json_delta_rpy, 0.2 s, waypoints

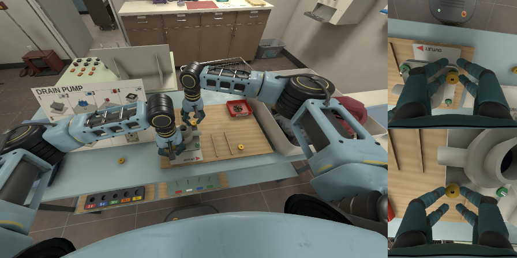R 505 -64 121, 0 0 -100, -10 99 0, 22, tips 19 -19 133, 19 20 133, -19 14 131, -19 -15 131. L 364 36 121, 0 0 -100, -11 99 0, 14, tips 19 15 131, 19 -15 131, -19 -19 132, -19 20 132. Base. Head -9 54. Camera 126 -11 583, 57 -9 -82, -15 -99 0

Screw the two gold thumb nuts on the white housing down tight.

{"right": {"position": {"x": 0.1, "y": 0.2, "z": 0.3}, "rotation": {"roll": 0.0, "pitch": 0.0, "yaw": -1.0}, "grip": 0.05, "thumb": {"thumb_x": 0.1, "thumb_y": 15.3, "thumb_z": -8.2}, "index": {"index_x": 0.0, "index_y": -25.9, "index_z": -14.2}, "middle": {"middle_x": 0.0, "middle_y": -19.0, "middle_z": -11.5}, "ring": {"ring_x": 0.0, "ring_y": 19.0, "ring_z": -11.5}}, "left": {"position": {"x": 0.7, "y": 0.5, "z": -0.3}, "rotation": {"roll": 0.0, "pitch": 0.0, "yaw": -1.0}, "grip": 0.07, "thumb": {"thumb_x": 0.0, "thumb_y": -3.0, "thumb_z": 0.0}, "index": {"index_x": 0.0, "index_y": 4.1, "index_z": -0.5}, "middle": {"middle_x": 0.0, "middle_y": 3.3, "middle_z": -0.6}, "ring": {"ring_x": 0.0, "ring_y": -2.0, "ring_z": -1.0}}}
